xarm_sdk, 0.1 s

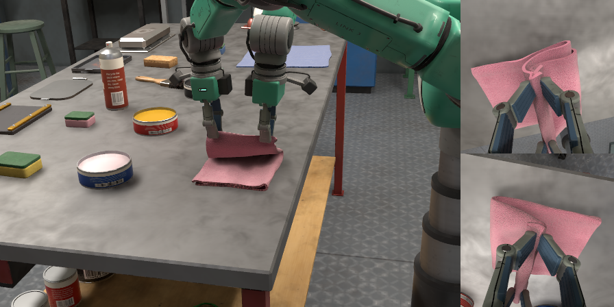R 408 95 83, 8 -5 -100, 3 100 -5, 5. L 526 83 81, -5 -4 -100, -3 -100 4, 9. Base. Camera 160 1193 533, 26 -88 -40, -96 -27 -5
right.set_servo_cartesian([408.0, 95.2, 82.9, -177.3, 4.7, 178.3])
right.set_gripper_position(35)
left.set_servo_cartesian([525.7, 83.2, 81.4, 177.5, 3.1, -1.9])
left.set_gripper_position(66)
base.move(0.0, 0.0, 0.0)

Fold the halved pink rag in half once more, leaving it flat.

right.set_servo_cartesian([408.6, 106.4, 74.2, -177.3, 5.0, 178.3])
right.set_gripper_position(0)
left.set_servo_cartesian([526.4, 94.2, 73.6, 176.8, 3.1, -2.0])
left.set_gripper_position(36)
base.move(0.1, 0.0, 0.0)
